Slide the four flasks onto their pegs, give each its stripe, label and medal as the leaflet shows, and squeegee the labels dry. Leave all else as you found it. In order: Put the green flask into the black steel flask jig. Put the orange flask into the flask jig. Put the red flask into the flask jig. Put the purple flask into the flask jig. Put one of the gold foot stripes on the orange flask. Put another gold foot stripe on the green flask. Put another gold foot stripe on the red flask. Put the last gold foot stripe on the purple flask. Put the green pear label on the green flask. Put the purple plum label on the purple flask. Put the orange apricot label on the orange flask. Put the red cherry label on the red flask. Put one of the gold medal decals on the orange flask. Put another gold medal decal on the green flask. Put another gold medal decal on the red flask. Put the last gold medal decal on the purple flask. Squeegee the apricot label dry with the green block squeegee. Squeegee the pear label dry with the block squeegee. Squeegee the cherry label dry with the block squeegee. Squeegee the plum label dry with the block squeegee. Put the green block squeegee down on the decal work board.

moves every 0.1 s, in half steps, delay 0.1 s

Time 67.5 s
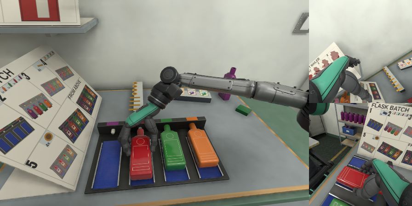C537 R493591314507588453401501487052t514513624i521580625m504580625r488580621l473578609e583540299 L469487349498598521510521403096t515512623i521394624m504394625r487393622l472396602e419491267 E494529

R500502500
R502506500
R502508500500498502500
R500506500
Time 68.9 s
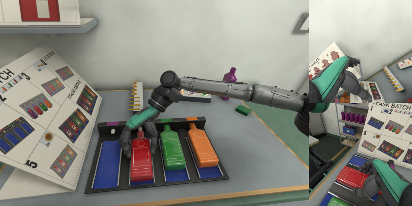C537 R493594314507588453401500486052t514513624i521580625m504580625r488580621l473578609e583542299 L469487349498598521510521403096t515512623i521394624m504394625r487393622l472396602e419491267 E494529

R500498508
R498498508
R498498508
R500498508
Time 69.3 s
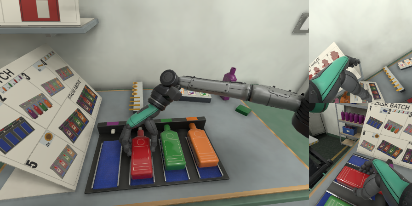C537 R493594316507588453401500486052t514513624i521580625m504580625r488580621l473578609e582542299 L469487349498598521510521403096t515512623i521394624m504394625r487393622l472396602e419491267 E494529

R500498508
R498498508
R498500508
R500500508
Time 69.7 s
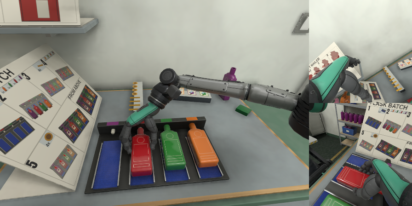C537 R492594318507588453401500486052t514513624i521580625m504580625r488580621l473578609e581542299 L469487349498598521510521403096t515512623i521394624m504394625r487393622l472396602e419491267 E494529

R500498508
R500498506
R498498506
R498498506
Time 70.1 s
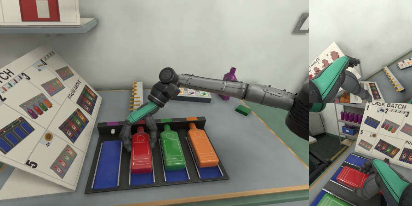C537 R492594320507588453401500486052t514513624i521580625m504580625r488580621l473578609e579542300 L469487349498598521510521403096t515512623i521394624m504394625r487393622l472396602e419491267 E494529

R500498506
hold
hold
hold
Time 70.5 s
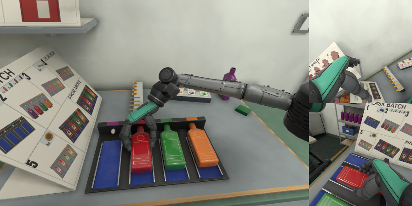C537 R492594320507588453401500486052t515513624i521580625m504580626r488580621l473578609e579543300 L469487349498598521510522403096t515512623i521394624m504394625r487393622l472396602e419491267 E494529

R500500502500500500500
hold
R500498502i500484498l499497501
hold
R500500502t499519497i500490499m500495499r500498500l500498500
Rt500503500i500498500m500499500r500499500l500500499
Rt500499500i500501500m500501500r500501500l500501499
Rt500499500i500502500m500502500r500502500l500502500
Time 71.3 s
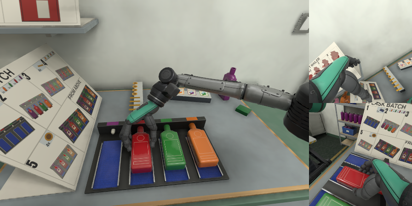C537 R492594320507588453401500485054t515511624i521581625m504581626r488580621l473579609e579543300 L469487349498598521510521403096t515512623i521394624m504394625r487393622l472396602e419491267 E494529

Rt499499500i500502500m500502500r500503500
Rt499498500i500503500m500503500r500503500l500503500
Rt499493500i500507500m500507500r500507500l500509500
Rt500494500m500506500l500510500
Rt500496500i500503500
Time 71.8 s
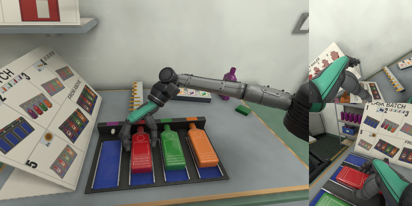C537 R492594320507588453401500486065t515506624i521587626m504587626r488586622l473587609e579543300 L469487349498598521510521403096t515512623i521394624m504394625r487393622l472396602e419491267 E494529

Rl500501500
Rt500501500
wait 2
R500482500
R500464502
